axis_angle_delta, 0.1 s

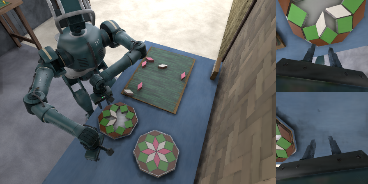R 601 -290 64, 0 0 -100, 61 -79 0, 41. L 384 -109 65, 0 0 -100, -8 -100 0, 41. Base. Camera 916 -308 902, -45 39 -80, 66 75 0

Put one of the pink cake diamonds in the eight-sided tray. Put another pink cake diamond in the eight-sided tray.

right position: 0.0 0.0 0.0; rotation: -0.28 -0.85 -0.44 0.1
left position: 0.0 0.0 0.0; rotation: 0.09 0.52 0.85 0.1
base: 0.0 0.2 0.6
